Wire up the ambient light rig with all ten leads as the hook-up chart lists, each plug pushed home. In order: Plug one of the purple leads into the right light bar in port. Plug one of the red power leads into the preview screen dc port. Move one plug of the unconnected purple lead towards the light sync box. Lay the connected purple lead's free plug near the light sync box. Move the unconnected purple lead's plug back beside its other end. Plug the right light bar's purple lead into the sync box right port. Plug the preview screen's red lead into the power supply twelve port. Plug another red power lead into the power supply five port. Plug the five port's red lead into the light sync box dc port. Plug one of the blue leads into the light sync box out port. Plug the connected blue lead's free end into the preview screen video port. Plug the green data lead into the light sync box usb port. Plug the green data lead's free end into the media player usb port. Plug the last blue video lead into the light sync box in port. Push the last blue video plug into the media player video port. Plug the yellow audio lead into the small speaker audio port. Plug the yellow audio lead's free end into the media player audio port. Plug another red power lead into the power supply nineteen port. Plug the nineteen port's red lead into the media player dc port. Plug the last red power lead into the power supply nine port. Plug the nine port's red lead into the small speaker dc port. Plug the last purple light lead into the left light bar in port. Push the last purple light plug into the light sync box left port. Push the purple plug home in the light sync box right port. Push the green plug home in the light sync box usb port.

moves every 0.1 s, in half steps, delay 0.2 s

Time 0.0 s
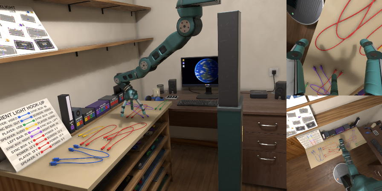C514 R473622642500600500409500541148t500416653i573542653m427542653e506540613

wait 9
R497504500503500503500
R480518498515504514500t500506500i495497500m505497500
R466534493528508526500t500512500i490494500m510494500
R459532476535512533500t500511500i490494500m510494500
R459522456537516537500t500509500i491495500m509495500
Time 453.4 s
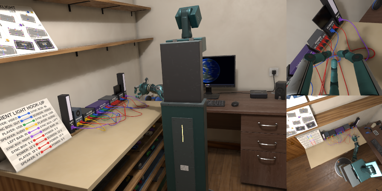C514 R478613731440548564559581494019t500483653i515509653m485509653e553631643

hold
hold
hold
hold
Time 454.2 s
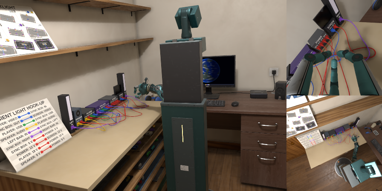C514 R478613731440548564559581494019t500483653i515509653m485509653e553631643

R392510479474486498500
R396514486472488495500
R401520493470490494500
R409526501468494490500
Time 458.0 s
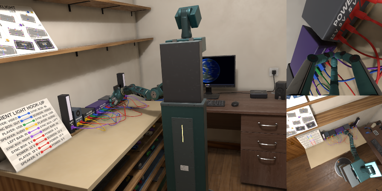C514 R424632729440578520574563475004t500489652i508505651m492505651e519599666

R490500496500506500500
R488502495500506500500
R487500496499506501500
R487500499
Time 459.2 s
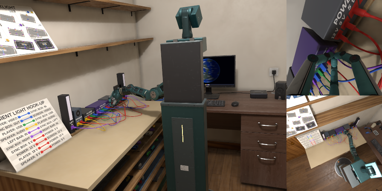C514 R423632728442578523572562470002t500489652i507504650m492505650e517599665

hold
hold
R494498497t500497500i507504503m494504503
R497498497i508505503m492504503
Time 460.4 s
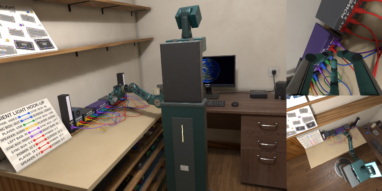C514 R427622718437572529567569474017t500484653i514508653m485508653e523611656

R467514448491498492500
R470516462493496493500
R482512478
hold
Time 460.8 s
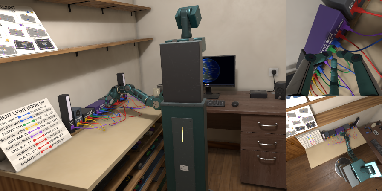C514 R420623705440576525570565471016t500484653i514508653m486508653e520612650

R501500499499500499500
hold
R500498500
R499500501
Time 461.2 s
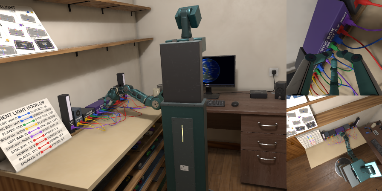C514 R419624703441577524572563471016t500484653i514508653m486508653e518611649

R497510506
R495522512501502499500
R493526513
R492526512500502500500
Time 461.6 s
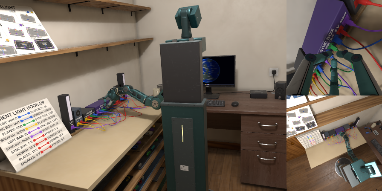C514 R418626704442578524572563471016t500484653i514508653m486508653e518611650

R489524509
R486520506
R492512503
R497504500
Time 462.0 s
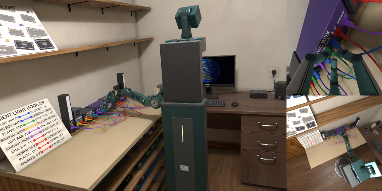C514 R416631706442578525572563470016t500484653i514508653m486508653e517610651

Ri500500499m500500499
hold
Rt500504499i492495498m508495498
Rt500504500i484491491m516491491
Ri484491490m516491490
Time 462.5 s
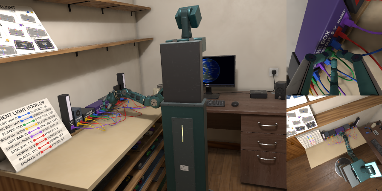C514 R416632706442578525572563470015t500484653i514508652m487508652e516609651

Ri485491489m515491489
Ri485491490
Rt500501499i485491489
hold
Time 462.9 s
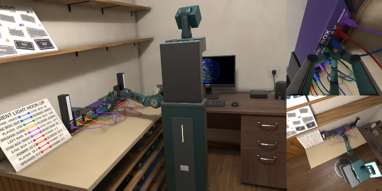C514 R415632706442578525572563470005t500487653i508505650m491505650e516609651

Rt500502499
Ri486492490
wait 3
R496498502
R493498502
R492498503
R490498505
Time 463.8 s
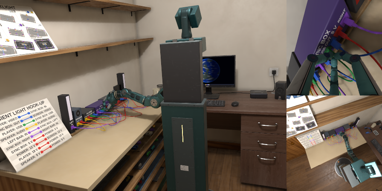C514 R415632706442578525572563470003t500489652i507504649m491505650e516609651

R489498506
R486498506
R486498506
R485498508
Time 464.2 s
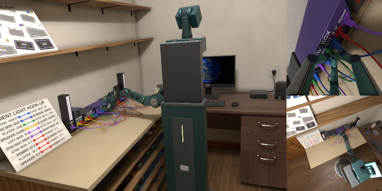C514 R415632706443578524572562470004t500489652i507504649m491505651e515608651

R483498509t500498501
R496504502500500500500t500497502
hold
Rt500499500
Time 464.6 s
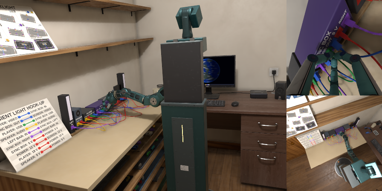C514 R415632706443578524572562470004t500488652i507504649m490506651e515607652

Rt500501499
Rt500502498
hold
Rt500497500i508504504m495503502
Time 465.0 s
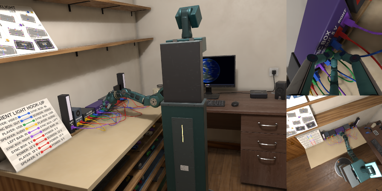C514 R415632706443578524572562470004t500488652i507504649m491505651e515608651

R496502502i509505505
R499500501i510506506m494504503
R507490498i507504503m495503502
R517474494501500501500
R539448484509500514500m499500500
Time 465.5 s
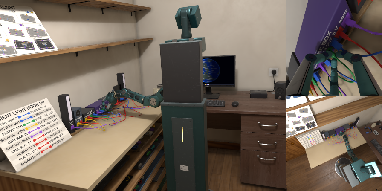C514 R415632706443578524572562470015t500485652i513508653m486508653e515608651

R561428475518502528500i498499499m502499499
R579424467523502532500
R589430462522500529500i497498499
R593440461521500525500
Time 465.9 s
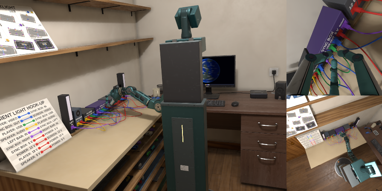C514 R424620703433568532563574475018t500484652i516509653m485509653e523616647

R593446464518502522500
R592450468515502519500
R587458471513502515500
R557474482507502510500
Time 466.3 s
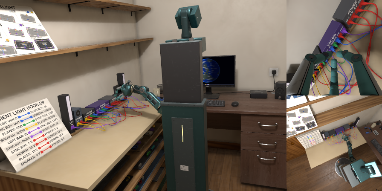C514 R444606695423549541548587487015t500484652i514508653m486508652e540628638

hold
hold
hold
hold
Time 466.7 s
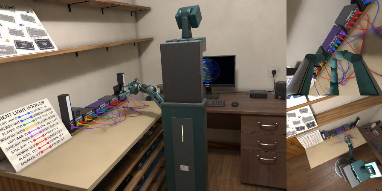C514 R454601692421543544543590490015t500484652i514508653m486508652e549632632

hold
R501498499
hold
R500500500
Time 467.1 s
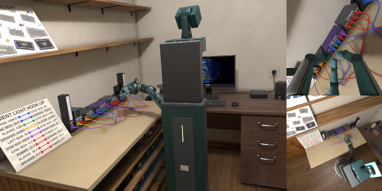C514 R454601692421543544543590490015t500484652i514508653m486508652e548632632

hold
hold
hold
hold
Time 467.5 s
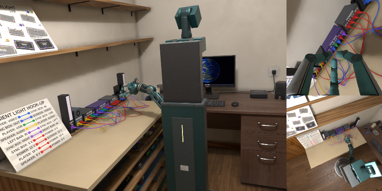C514 R454601692421543544543590490015t500484652i514508653m486508652e548632632

hold
hold
hold
hold
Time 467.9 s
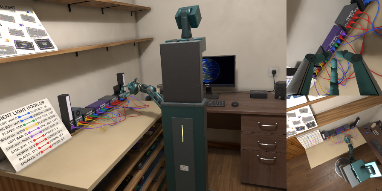C514 R454601692421543544543590490015t500484652i514508653m486508652e548632632

hold
hold
hold
hold
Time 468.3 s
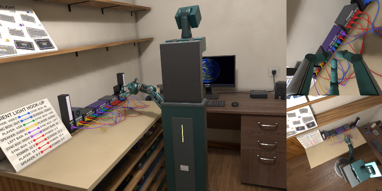C514 R454601692421543544543590490015t500484652i514508653m486508652e548632632

done
